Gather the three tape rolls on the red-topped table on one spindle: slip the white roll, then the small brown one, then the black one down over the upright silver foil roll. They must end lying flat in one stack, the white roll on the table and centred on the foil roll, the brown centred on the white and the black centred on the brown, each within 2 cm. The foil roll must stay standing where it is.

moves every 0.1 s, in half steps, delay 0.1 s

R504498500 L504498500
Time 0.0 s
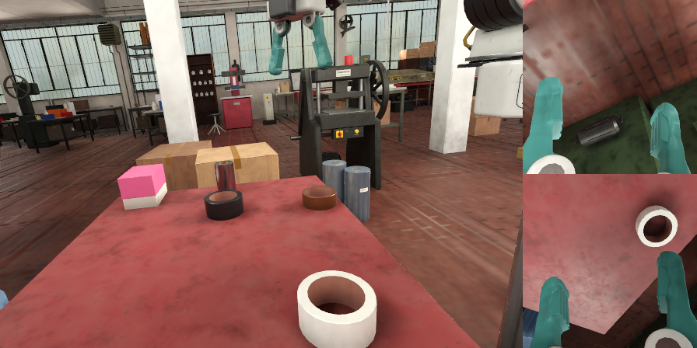C517 R514502366500600500577500436072e583413374 L560498263500600500577500437072e638439272

R506502494500498502500
R510512486500494502500
R515528472502484504500
R521548462502476506492
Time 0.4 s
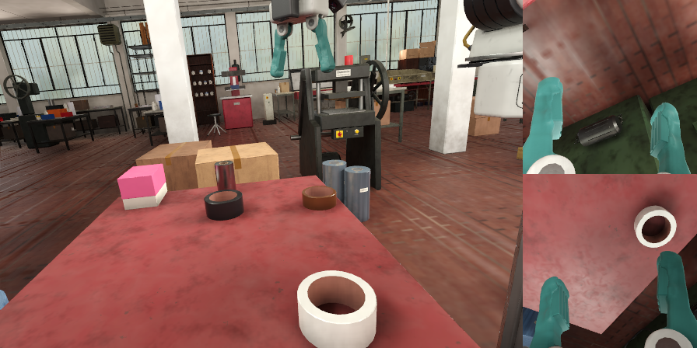C517 R515504364499600500579501439072e583413374 L560498263500600500577500437072e638439272

R523566454502468508500
R525578450502464510487
R525586450504462512500
R527588450504460512486
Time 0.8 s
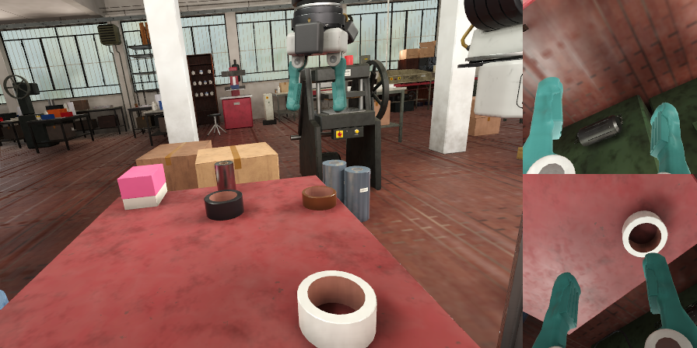C517 R519518355494600501590506458051e579414372 L560498263500600500577500437072e638439272

R527590452502460512500
R525590452502460512500
R525590450502460512500
R525590448502460512500
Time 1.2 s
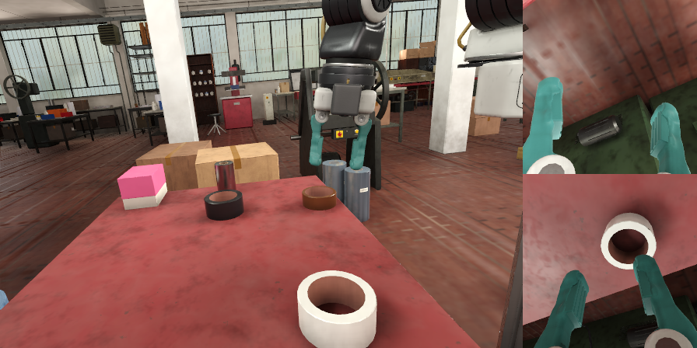C517 R523537345486599501598514484038e570418365 L560498263500600500577500437072e638439272

R527584450502462512500
R525574452502466512500
R521556460500472510500
R517538470500480506500
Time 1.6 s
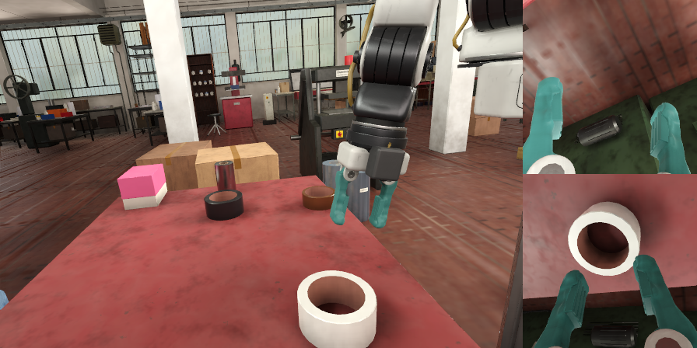C517 R528554335479598498597521509038e563428348 L560498263500600500577500437072e638439272

R510520482500490504500
hold
L502498502
hold
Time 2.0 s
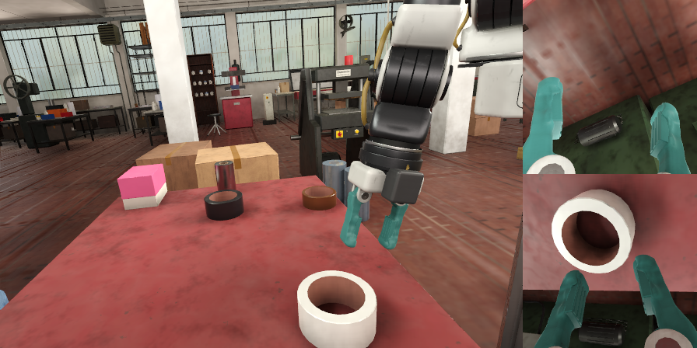C517 R529558332477597496596523516038e565432340 L560498263500600500577500437072e638439272

hold
hold
hold
R504498502
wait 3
R502504500 L502504502
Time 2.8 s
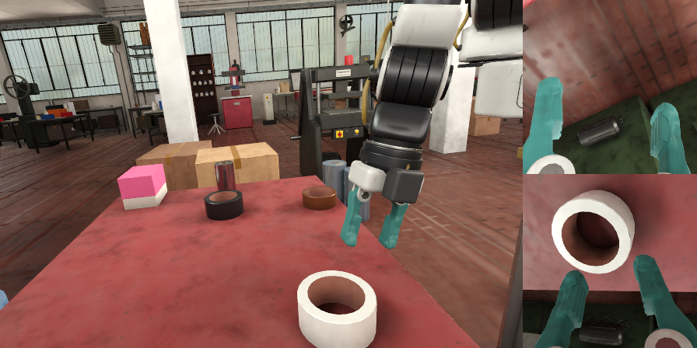C517 R529558332477597496596523515038e565432340 L560498263500600500577500437072e638439272

R502516500e500520498 L502518502e498520500
R502534500e500536498 L502536500e498538500
R502546500e500550498 L502548500e500550498
R502548500e498550496 L502546500e500548498
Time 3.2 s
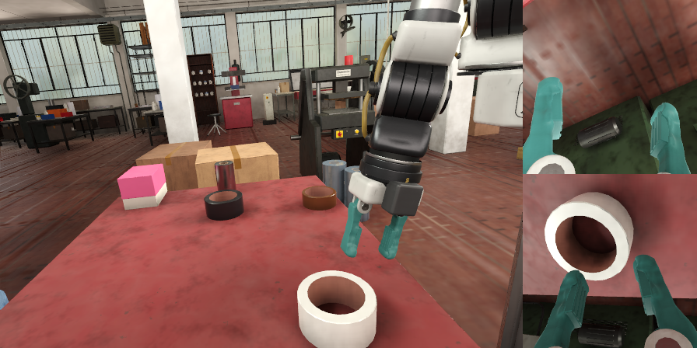C517 R529563332477597496596523515038e565436339 L560503263500600500577500437072e638443272

R502542502e500544500 L504542502e500546500
R502526502e502530508 L504526502e500536502
hold
hold
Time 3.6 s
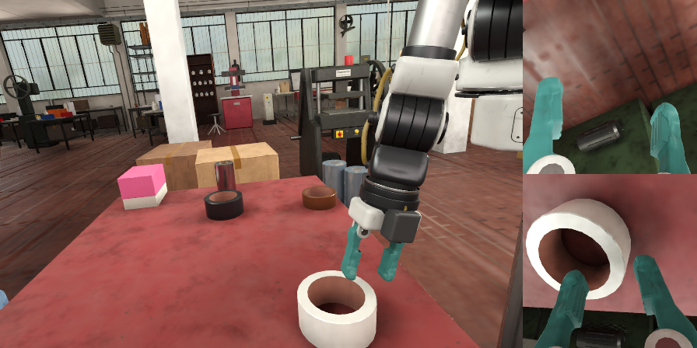C517 R529570332477597496596523515038e565445339 L560511263500600500577500437072e638451272

hold
hold
L502500500
R502500500
R502506500
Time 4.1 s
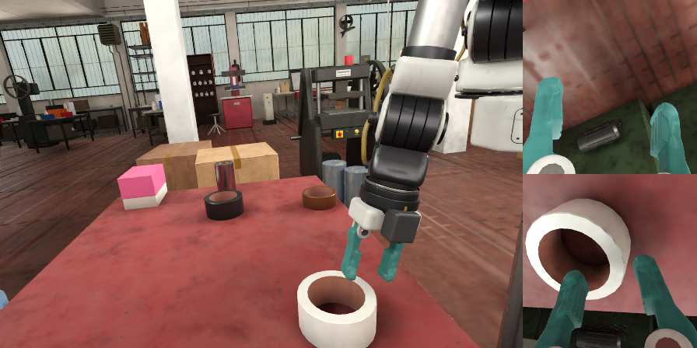C517 R529570332477597496596523515038e565445340 L560511263500600500577500437072e638452272

R502514500
R502528500
R500540500
R502542500
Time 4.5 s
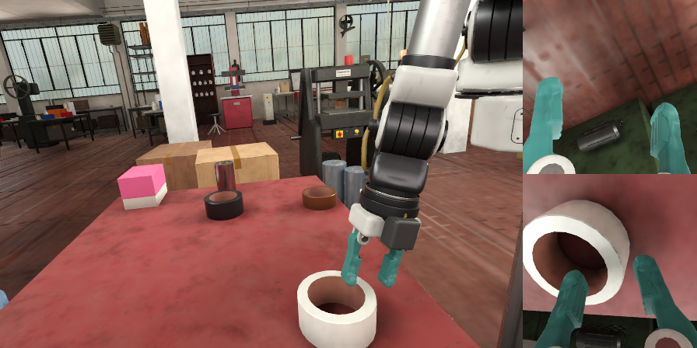C517 R529572332477597496596523515038e564448337 L560511263500600500577500437072e638452272

R502532500
R504516500
R502506502
hold
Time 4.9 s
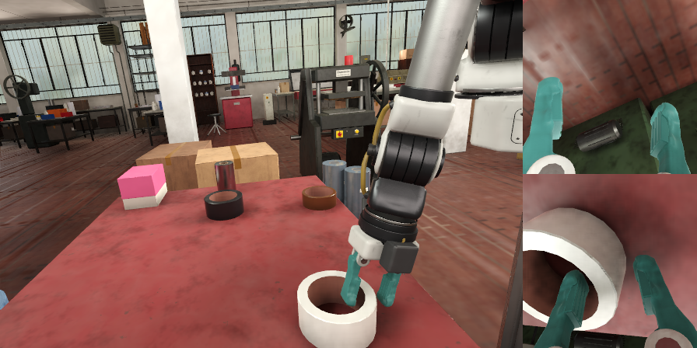C517 R529580332477597496596523515038e562454333 L560511263500600500577500437072e638452272

R502498502500500500462
hold
R502498500
hold
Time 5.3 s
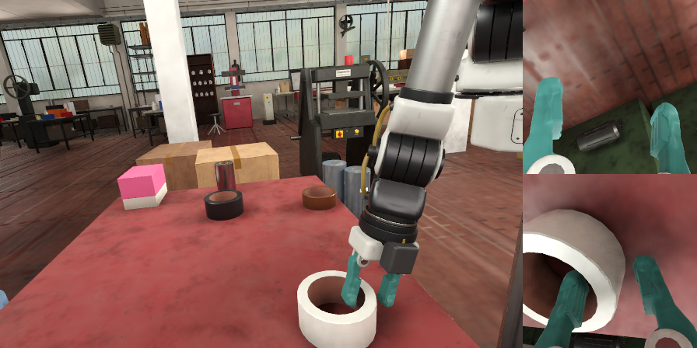C517 R529580332477597496596523515038e562454333 L560511263500600500577500437072e638452272

hold
hold
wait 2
R496490510
R490480522500504500500
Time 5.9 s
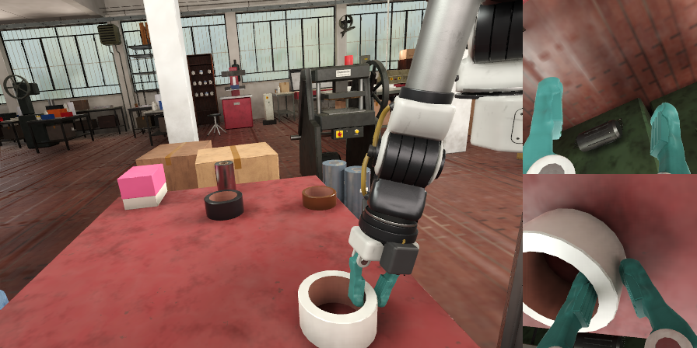C517 R529580332477597496596523515017e562454333 L560511263500600500577500437072e638452272

R477472544500510502500
R465468565500518502500
R454468585500524500500
R448468597500530500500
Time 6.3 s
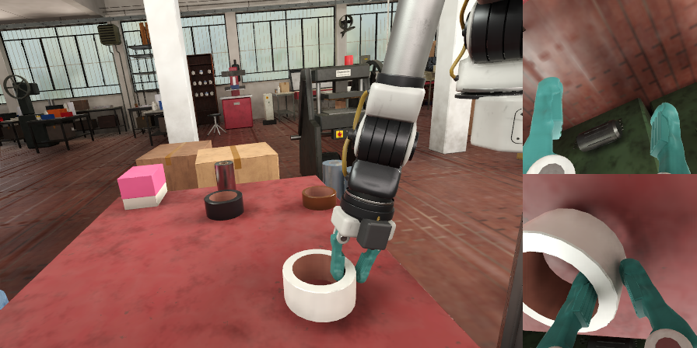C517 R524575342477597498597523507017e559450340 L560511263500600500577500437072e638452272

R444472601500530500500
R444472603500532502500
R444474603500530502500
R444474603500530502500
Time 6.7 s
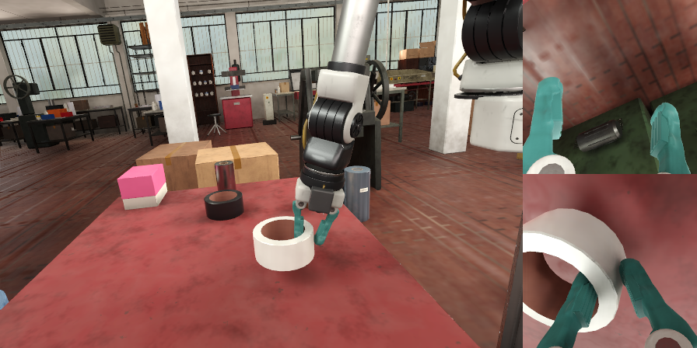C517 R512570362477597503596523486017e552446358 L560511263500600500577500437072e638452272

R446478603500532502500
R446478605500532502500
R446480603500530502500
R444482605500530502500
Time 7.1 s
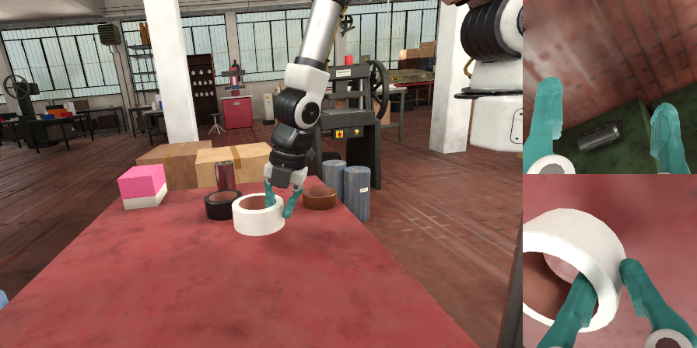C517 R501566382478597508591523466017e549446377 L560511263500600500577500437072e638452272

R446486603502530500500
R446488603502530500500
R446492601502530502500
R446496597500530504500
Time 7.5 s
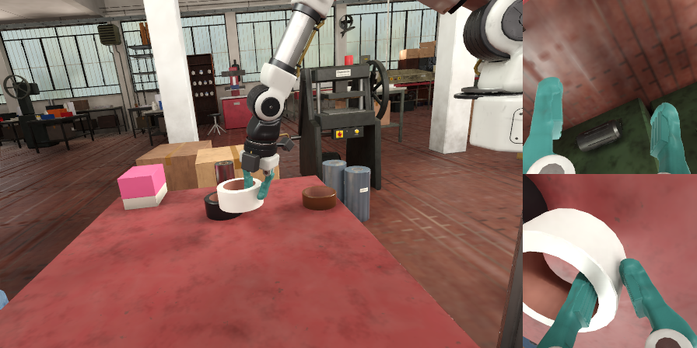C517 R489564403481597512582523448017e547450391 L560511263500600500577500437072e638452272

R454504583500524502500
R467512565502518502500
R479516538502510502500
R490516518502504502514
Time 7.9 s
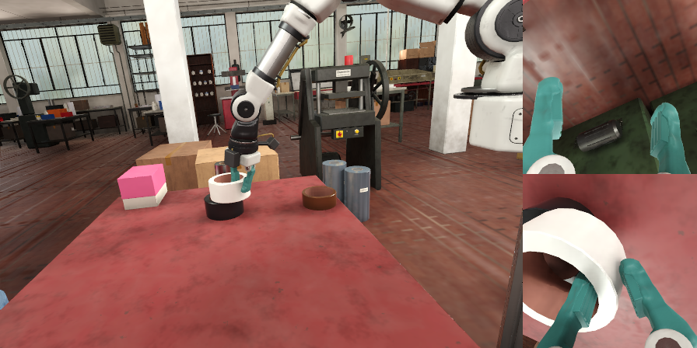C517 R480566419483597515573523436017e544459399 L560511263500600500577500437072e638452272

R498508504
R502502500
hold
hold
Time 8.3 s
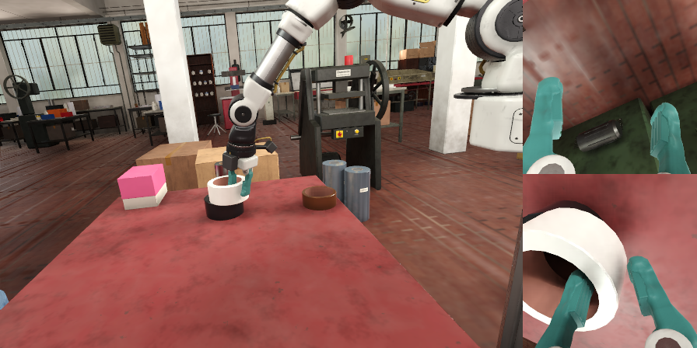C517 R479568420483597516572523435031e543462400 L560511263500600500577500437072e638452272

hold
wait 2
R502482500500498504500
R502466500500496510500
R502446498500492518500
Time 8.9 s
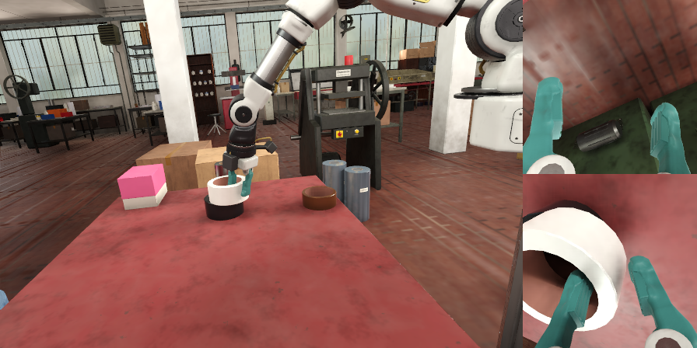C517 R479567420482597516573524436031e543461400 L560511263500600500577500437072e638452272

R502434496500488524500
R502426496501484530500
R502426496503480534503
R504426496505480534500
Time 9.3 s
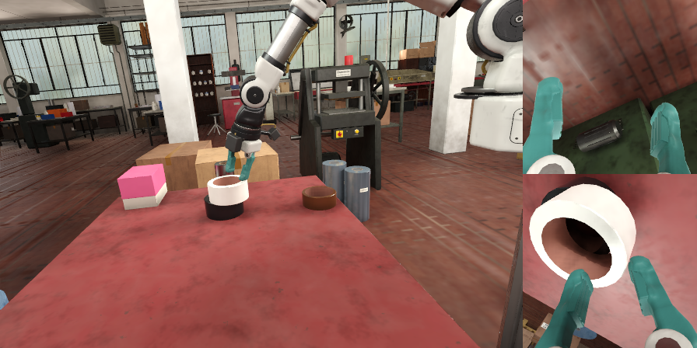C517 R479555419466593514573536441031e550451400 L560511263500600500577500437072e638452272

R506428492507482534512
R512432486513484534500
R518446480517486534509
R522484474519492534500e489484426
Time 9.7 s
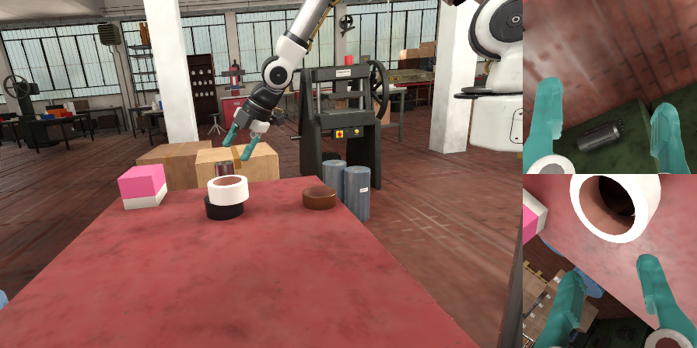C517 R480541418443581514568556453043e560440397 L560511263500600500577500437072e638452272

R522522476521496532510
R520548486527502531500
R514558492529508531506
R512558498529514529500
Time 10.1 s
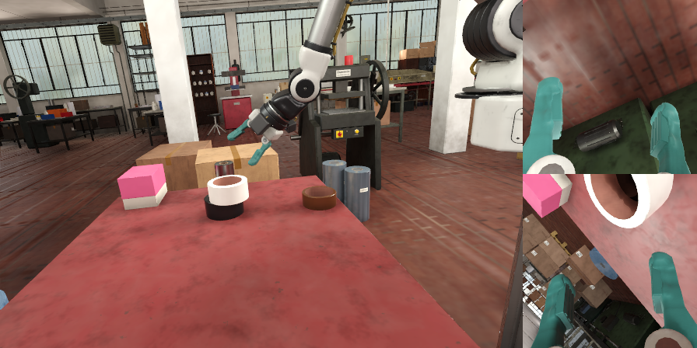C517 R484543413426564521555576465061e554441384 L560511263500600500577500437072e638452272

R508558500530516527500
R506554500528520527500
R504554502526522524500
R504552504524526524500
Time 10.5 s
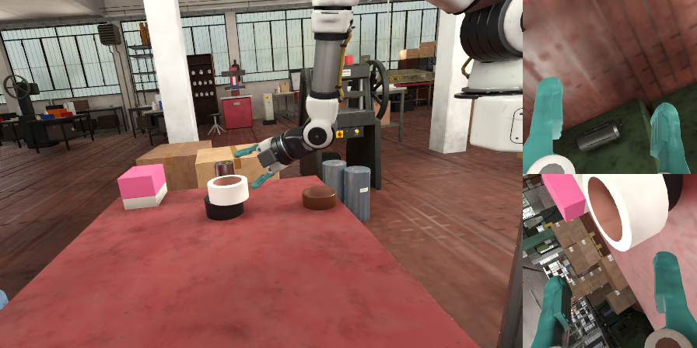C517 R485554413419543540536590477067e541457375 L560511263500600500577500437072e638452272

R502552508524526522500e464600479
R500548508520526522500
R498542510514524518500
R496534508510520514500
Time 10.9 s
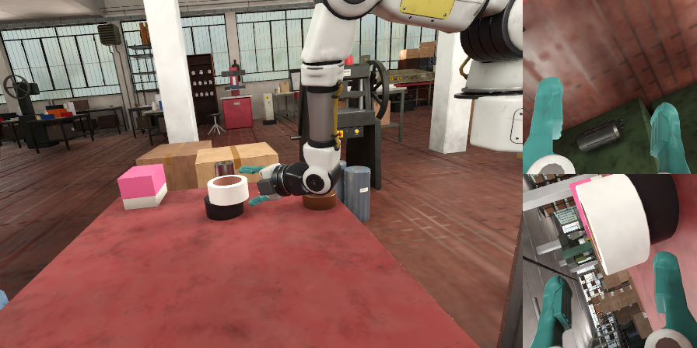C517 R485564415422522559519597487067e533475370 L560511263500600500577500437072e638452272

R498524508506514508500
R500514504
R502504502500502502500
hold
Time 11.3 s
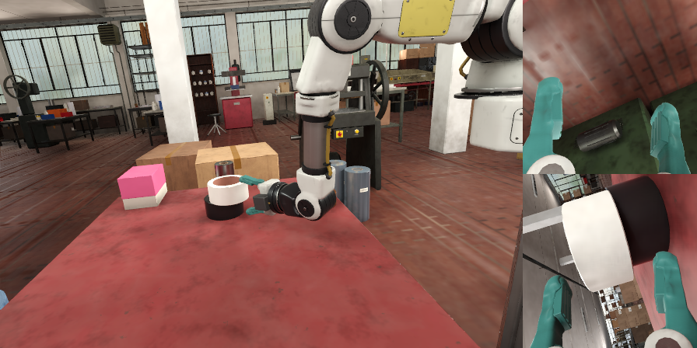C517 R484570416427514567511599491067e532485370 L560511263500600500577500437072e638452272

hold
R494496508
R486494516
R478492524
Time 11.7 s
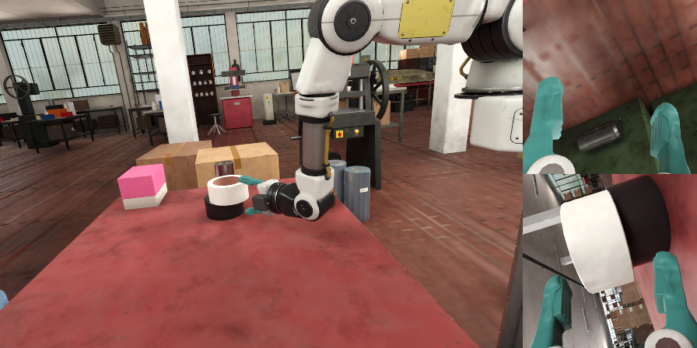C517 R482570417427514567510599491067e532485370 L560511263500600500577500437072e638452272

R478494524
R488496516
hold
hold
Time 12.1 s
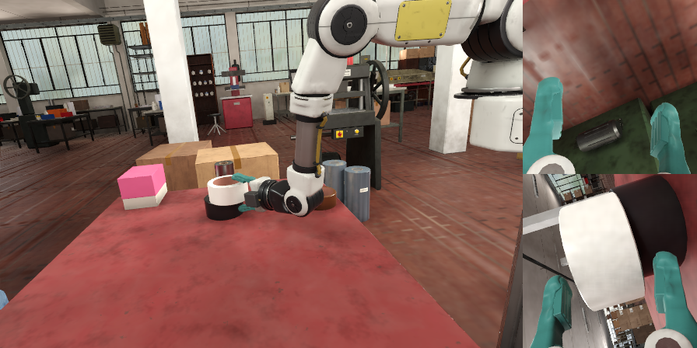C517 R479569421427514567510599491067e532486372 L560511263500600500577500437072e638452272

R502496500500500500460
R502498500500500500460
R502498500500500500460
hold
R502496500500500500460
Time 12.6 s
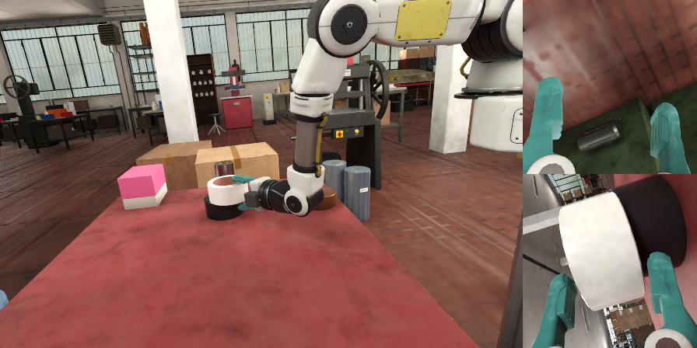C517 R479569421427514567510599491049e532486372 L560511263500600500577500437072e638452272

R502496500500500500490
R502498500500500500490
R504498500500500502490
hold
hold
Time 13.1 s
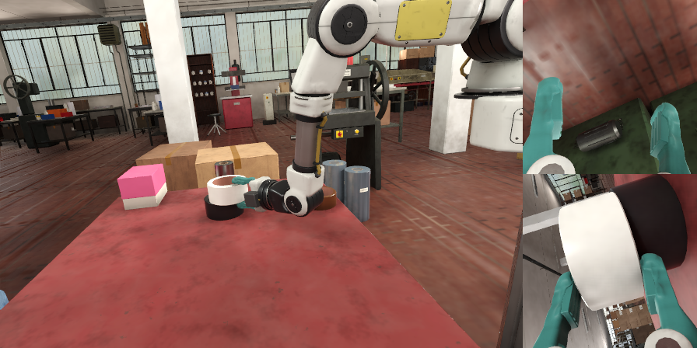C517 R479569421427514567510599491048e532486372 L560511263500600500577500437072e638452272

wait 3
R502484504500498500500
R500470512500494500500
R497452530500486500500
R495440550500476500500
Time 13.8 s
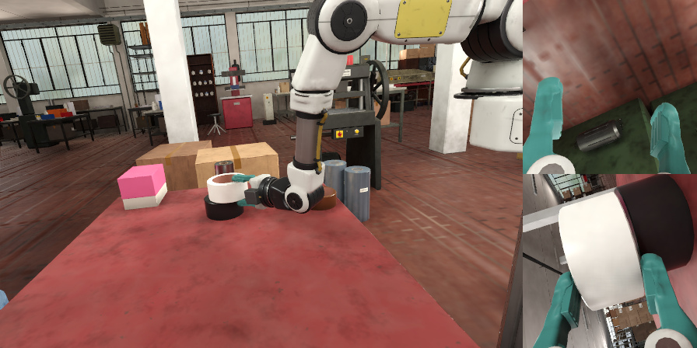C517 R478567422426514566511599491048e532484372 L560511263500600500577500437072e638452272

R493434572500466502500e507460546
R492438590500462502500e507476560
R494450602502462502500e507494570
R492462604502460502500e509512578
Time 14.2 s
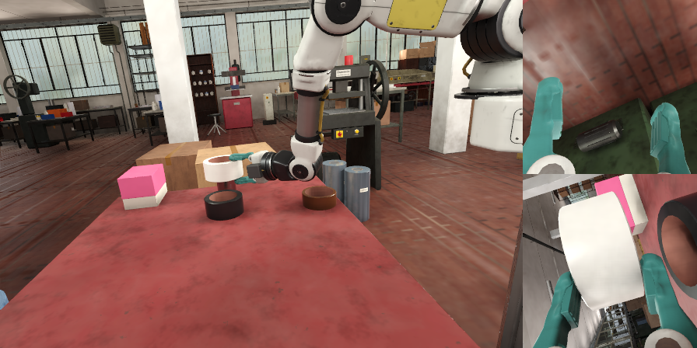C517 R476556435414514549512599493048e533476380 L560511263500600500577500437072e638452272

R494476606500460500500
R494486608500462500500
R496496602500466500500
R498506588500470500500
